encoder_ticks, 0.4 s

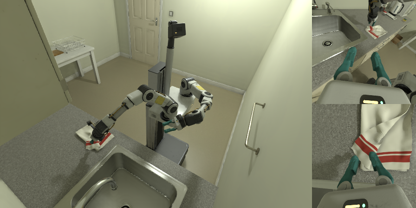R joints 118 40 7 77 142 -51 78, -230 -660 983, -50 -12 -86, -19 98 -3, 24. L joints -32 84 103 59 143 -59 -56, 156 -418 1113, -72 -60 -35, -65 76 4, 36. Torso joints 621. Camera 415 -995 1837, -38 66 -65, 85 52 3
3388,2498,2129,2921,3658,1472,2933,24,1679,3008,3222,2716,3677,1380,1411,36,621

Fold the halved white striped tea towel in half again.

3394,2600,2156,2770,3650,1458,2810,24,1680,3009,3223,2717,3678,1380,1410,36,621
